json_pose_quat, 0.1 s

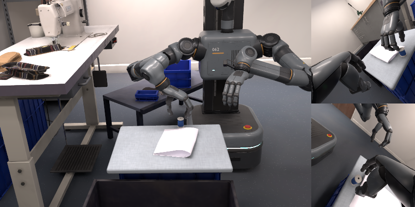R 532 -270 528, 0 0 -100, 6 100 0, 48, tips 17 15 123, 26 79 124, 6 79 124, -15 79 121. L 533 -59 575, 24 -15 -96, -86 42 -28, 40, tips 17 -18 123, 26 -75 124, 6 -75 124, -15 -75 121. Camera 1789 -286 1102, -92 -6 -39, -4 100 -5
{"right": {"position": [0.532, -0.270, 0.528], "rotation": [0.000, -0.032, -0.999, -0.001], "gripper": 0.048, "thumb": [0.017, 0.015, 0.123], "index": [0.026, 0.079, 0.124], "middle": [0.006, 0.079, 0.124], "ring": [-0.015, 0.079, 0.121]}, "left": {"position": [0.533, -0.059, 0.575], "rotation": [0.062, -0.523, 0.840, -0.128], "gripper": 0.040, "thumb": [0.017, -0.018, 0.123], "index": [0.026, -0.075, 0.124], "middle": [0.006, -0.075, 0.124], "ring": [-0.015, -0.075, 0.121]}}

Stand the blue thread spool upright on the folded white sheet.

{"right": {"position": [0.530, -0.268, 0.524], "gripper": 0.043, "thumb": [0.017, 0.019, 0.123], "index": [0.026, 0.076, 0.124], "middle": [0.006, 0.076, 0.124], "ring": [-0.015, 0.076, 0.121]}, "left": {"rotation": [0.062, -0.523, 0.840, -0.127], "middle": [0.006, -0.076, 0.125]}}
